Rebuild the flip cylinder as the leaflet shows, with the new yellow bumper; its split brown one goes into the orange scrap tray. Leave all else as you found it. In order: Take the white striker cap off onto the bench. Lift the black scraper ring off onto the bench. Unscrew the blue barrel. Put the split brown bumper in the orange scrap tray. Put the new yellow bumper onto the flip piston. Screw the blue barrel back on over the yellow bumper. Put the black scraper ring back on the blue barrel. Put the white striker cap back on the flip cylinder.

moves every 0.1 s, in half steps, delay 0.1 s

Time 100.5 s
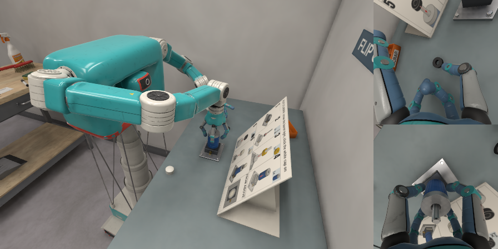C536 R526634415500600500600500496057t500465623i535500623m500535623r465500624e478568361 L545644463548566443425499434037t500525623i598500606m500475623r517500579e494605561

R498496499498396499500
R498498499500436500500
R500498500500478500500
R500498500500496500500
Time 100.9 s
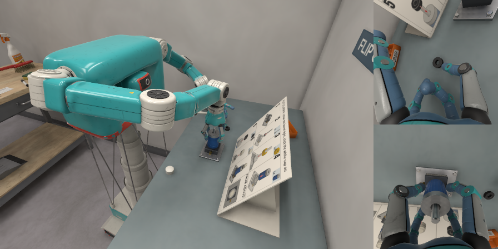C536 R526634415500600500585500553057t500465623i535500623m500535623r465500624e478568361 L545644463548566443425499434037t500525623i598500606m500475623r517500579e494605561

R497498501
hold
Rt500505500i496500500m500496500r505500500
R500498500500502500500i495500500m500495500r506500500
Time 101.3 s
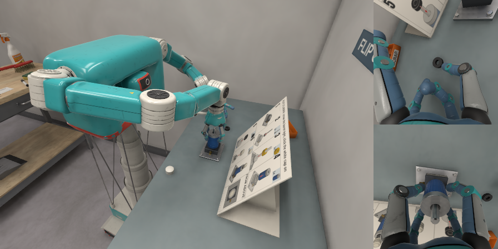C536 R526634415500600500584500554057t500465623i535500623m500535623r465500624e478568361 L545644463548566443425499434037t500525623i598500606m500475623r517500579e494605561

Rt500505500i495500500m500495500r506500500
R497496501500502500500t500505500i495500500m500495500r506500500
R497496501500510500500t500501500i495500500m500495500r501500500
R499498502500548500500t500503499i497500499m500497499r505500498
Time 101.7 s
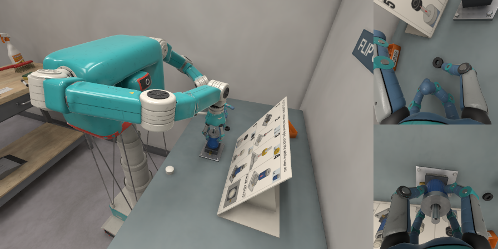C536 R526634415500600500585500552047t500470624i530500623m500531623r470500624e478568360 L545644463548566443425499434037t500525623i598500606m500475623r517500579e494605561

R499498502500588500500t500508498i490500497m500490497r512500496e499510502
R498498499500608500500t500513495i484500494m500484494r519500493
R497498501503612499500t500514495i482500493m500481493r521500492
R499496502503612499500i482500493
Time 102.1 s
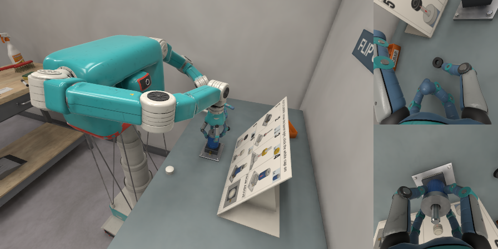C536 R526634415500600500599500490045t500471623i529500623m500529623r471500623e478569360 L545645463548566443425498434037t500525623i598500606m500475623r517500579e494605561

R499496502500610500500
R499496502500612500500
R499496502501612498500
R497496501503612499500
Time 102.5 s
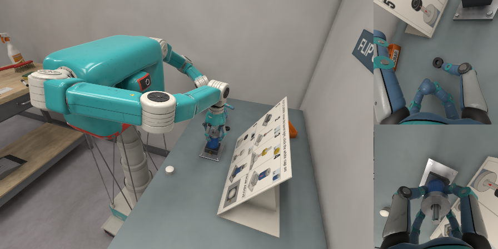C536 R526634415500600500559500419044t500471623i529500623m500529623r471500623e478570361 L545644463548566443425499434037t500525623i598500606m500475623r517500579e494605561

R497496501503612499500
R499496502500612500500
R499496502500612500500e497512501
R497496501501612498500
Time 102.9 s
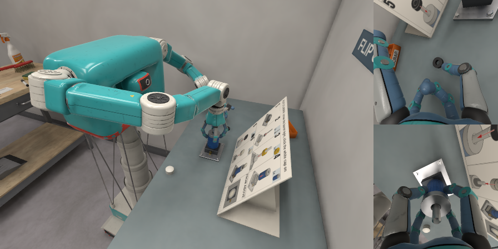C536 R526634415500600499480499402044t500471623i529500623m500529623r471500623e478571361 L545644463548566443425499434037t500525623i598500606m500475623r517500579e494605561

R497498501501612498500
R499498502501612498500
R497496501503612499500
R497496501503612499500
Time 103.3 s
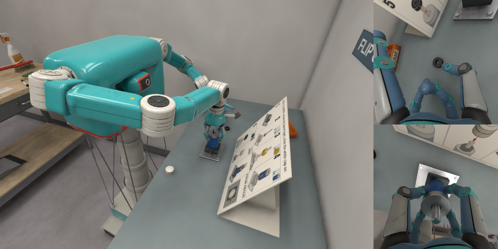C536 R526634415500600500414500449044t500471623i529500623m500529623r471500623e477572360 L545644463548566443425499434037t500525623i598500606m500475623r517500579e494605561

R499498502500612500500
R497498501500612500500
R497498501501612498500
R498498499500612500500
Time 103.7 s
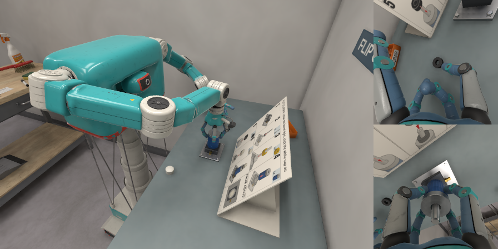C536 R526634415500600500405500531044t500471623i529500623m500529623r471500623e477574360 L545644463548566443425499434037t500525623i598500606m500475623r517500579e494605561

R498498499500610500500e498514504
R497498501500612500500
R498498499501610498500
R498498499501610498500
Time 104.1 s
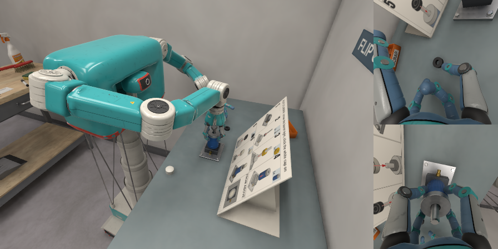C536 R526634415500600500459500591044t500471623i529500623m500529623r471500623e477576361 L545644463548566443425499434037t500525623i598500606m500475623r517500579e494605561

R498498499500604500500
R498498499500566500500
hold
R498498499500504500500
